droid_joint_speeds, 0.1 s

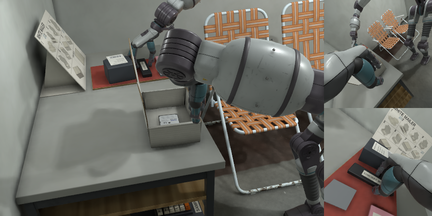R joints 118 72 -123 98 49 -28 55, 730 -502 831, 7 0 -100, 100 -1 7, 41, tips 21 26 154, 30 88 155, 6 87 156. L joints 84 45 -49 82 109 -99 -78, 712 255 997, -4 -8 -100, 40 91 -9, 33, tips 22 -31 153, 30 -85 155, 6 -85 154. Torso joints 469. Base. Camera 956 1006 1470, -17 -85 -50, -97 23 -6

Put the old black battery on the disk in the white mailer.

[0.00, 0.00, 0.00, 0.00, 0.00, 0.00, 0.00, 0.78, 0.005, 0.084, -0.015, 0.000, -0.059, -0.010, 0.000, -0.001, -0.009, 0.00, 0.00, 0.00, 0.00, 0.00, 0.00, 0.00, 0.72, 0.000, 0.000, 0.000, 0.000, 0.000, 0.000, 0.000, 0.000, 0.000, 0.000, 0.000, 0.000, 0.00]
